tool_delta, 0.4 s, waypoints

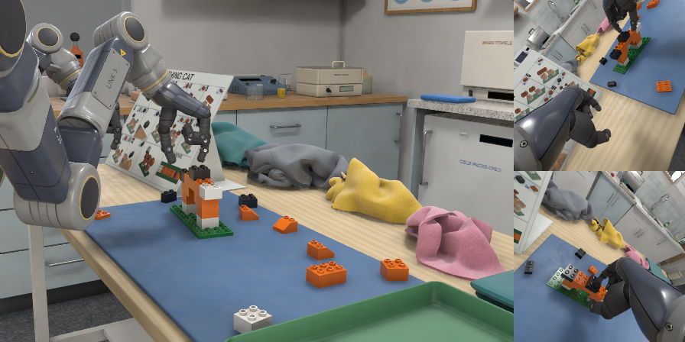R -123 202 1031, 0 100 1, 92 -1 40, 24, tips 15 20 124, 16 74 126, 6 43 74, -10 40 66, -21 40 60. L -329 216 1222, 1 100 0, -100 1 0, 25, tips 15 -19 124, 15 -75 125, 6 -44 74, -10 -40 66, -21 -39 59. Base. Camera 338, 0 22 98, 100 -2 0

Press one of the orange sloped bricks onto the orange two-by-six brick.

R498516488501500481501t500501500i500500500m500500500r500500499l500500499 L501500500500500500499t501500500i500500500m500500500r500500500l500500500 B500500500
